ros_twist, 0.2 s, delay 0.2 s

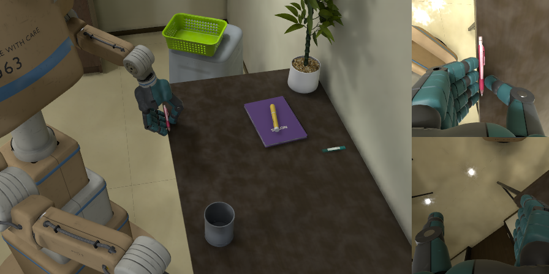R 661 -242 172, 0 0 -100, 0 100 0, 156, tips 0 -96 181, 43 93 184, 14 93 184, -14 93 184, -43 93 184. L 189 381 21, 17 16 -97, 69 68 23, 11, tips 0 23 180, 43 -14 184, 14 -14 184, -14 -14 184, -43 -14 184. Camera 980 -506 1155, -40 57 -72, 82 57 -1

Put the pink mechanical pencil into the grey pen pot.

right_twist: {linear: {x: 0.000, y: -0.003, z: -0.001}, angular: {x: 0.00, y: 0.00, z: 0.00}}
right_gripper: {position: 0.156}
right_thumb: {thumb_x: 0.000, thumb_y: 0.000, thumb_z: 0.000}
right_index: {index_x: 0.000, index_y: 0.000, index_z: 0.000}
right_middle: {middle_x: 0.000, middle_y: 0.000, middle_z: 0.000}
right_ring: {ring_x: 0.000, ring_y: 0.000, ring_z: 0.000}
right_little: {little_x: 0.000, little_y: 0.000, little_z: 0.000}
left_twist: {linear: {x: -0.006, y: -0.006, z: -0.007}, angular: {x: 0.26, y: -0.26, z: -0.01}}
left_gripper: {position: 0.014}
left_thumb: {thumb_x: 0.000, thumb_y: -0.007, thumb_z: 0.000}
left_index: {index_x: 0.000, index_y: 0.000, index_z: 0.000}
left_middle: {middle_x: 0.000, middle_y: 0.000, middle_z: 0.000}
left_ring: {ring_x: 0.000, ring_y: 0.000, ring_z: 0.000}
left_little: {little_x: 0.000, little_y: 0.000, little_z: 0.000}
